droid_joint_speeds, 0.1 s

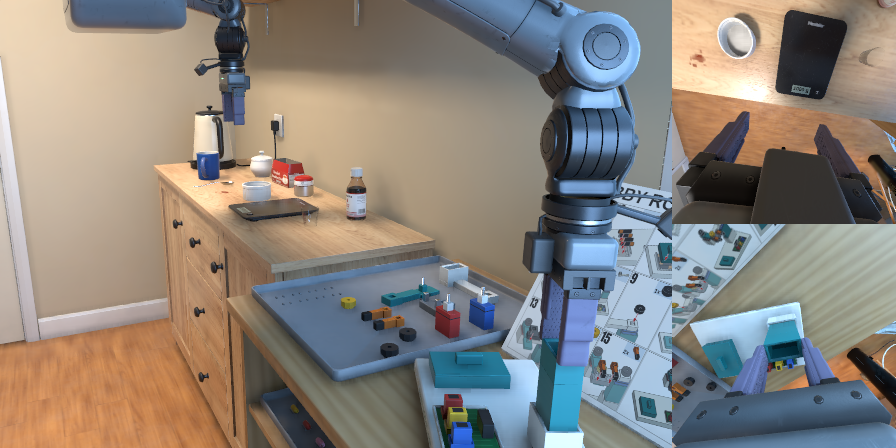R joints 58 72 -93 44 -59 16 -88, 328 -745 156, -2 -1 -100, -44 -90 2, 48. L joints 5 91 -21 118 -75 -6 117, 319 473 283, 0 0 -100, 0 -100 0, 94. Torso joints 742. Base. Camera -132 -1178 441, 40 88 -26, 91 -42 0

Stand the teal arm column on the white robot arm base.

[-0.04, -0.05, -0.01, -0.06, 0.05, 0.03, 0.01, 0.60, 0.00, 0.00, 0.00, 0.00, 0.00, 0.00, 0.00, 0.00, 0.000, 0.000, 0.000, 0.00]
